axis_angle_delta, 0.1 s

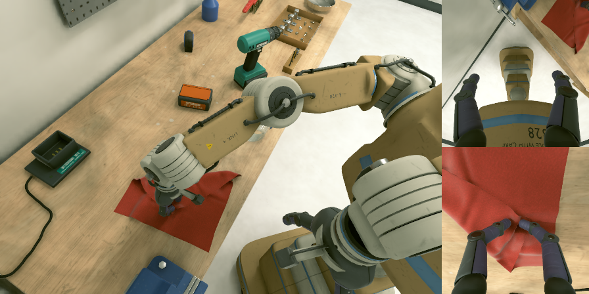R 522 -252 18, -4 -4 -100, 71 71 -6, 14, tips 0 -16 146, 0 14 146. L 347 5 277, 0 0 -100, 0 -100 0, 126, tips 0 75 146, 0 -74 147. Camera 536 38 709, -22 -52 -82, -96 27 9

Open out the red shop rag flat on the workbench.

right position: -0.2 -0.3 0.0; gripper: 2.6; thumb: 0.0 -0.4 0.0; index: 0.0 0.8 0.0
left position: 0.0 0.0 0.0; rotation: -0.69 -0.72 0.11 0.1
